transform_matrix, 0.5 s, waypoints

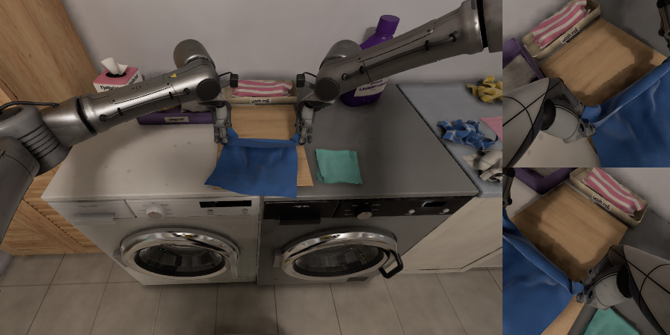R 659 -145 71, -45 10 -89, 89 15 -43, 0, tips 18 45 135, 26 55 136, 6 54 135, -11 51 131. L 659 75 71, -45 -9 -89, -89 16 43, 0, tips 18 -45 135, 23 -56 136, 7 -51 136, -11 -52 131. Base. Head 0 49. Camera 135 0 549, 66 0 -76, 0 -100 0
right matrix: -0.091 0.890 -0.446 0.659 0.984 0.149 0.097 -0.145 0.153 -0.430 -0.890 0.071; gripper: 0.000; thumb: 0.018 0.045 0.135; index: 0.026 0.055 0.136; middle: 0.006 0.054 0.135; ring: -0.011 0.051 0.131
left matrix: -0.103 -0.887 -0.449 0.659 -0.984 0.158 -0.086 0.075 0.148 0.433 -0.889 0.071; gripper: 0.000; thumb: 0.018 -0.045 0.135; index: 0.023 -0.056 0.136; middle: 0.007 -0.051 0.136; ring: -0.011 -0.052 0.131
base: 0.000 0.000 0.000
head: 0.000 0.851

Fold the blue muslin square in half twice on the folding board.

right matrix: -0.091 0.892 -0.443 0.703 0.984 0.148 0.096 -0.145 0.151 -0.428 -0.891 0.083; thumb: 0.020 0.067 0.125; index: 0.022 0.040 0.130; middle: 0.006 0.048 0.132
left matrix: -0.104 -0.890 -0.445 0.704 -0.984 0.158 -0.086 0.074 0.147 0.429 -0.892 0.083; thumb: 0.020 -0.067 0.126; index: 0.021 -0.040 0.130; middle: 0.006 -0.045 0.132
